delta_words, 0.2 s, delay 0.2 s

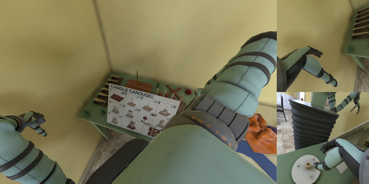R 317 558 208, 13 88 -45, -96 -1 -29, 42, tips 13 12 104, 20 67 105, 6 67 105. L -401 403 142, 0 100 0, 66 0 -75, 81, tips 13 10 103, 18 -89 104, 3 -90 105. Base. Head -41 49. Camera 667, 2 77 64, 100 -2 0

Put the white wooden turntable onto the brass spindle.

R right 14 down 34 near 25 tipnear 2 ccw 8 tipright 1 open 1t500500500i500500500 L right 0 tipaway 0 B500500500
